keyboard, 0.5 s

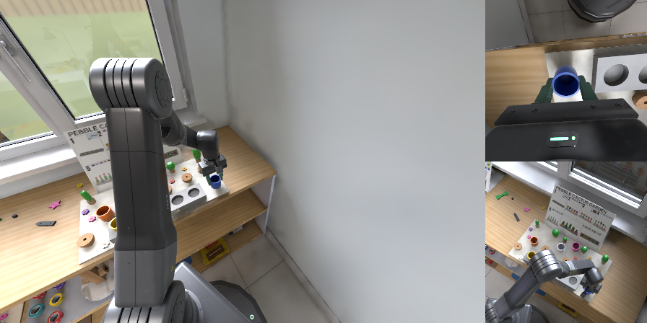R -127 636 550, 0 100 0, -85 0 -53, 48. Base. Camera 701, 0 69 73, 100 0 0

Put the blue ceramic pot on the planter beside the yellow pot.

> a76 r39 s46 x10
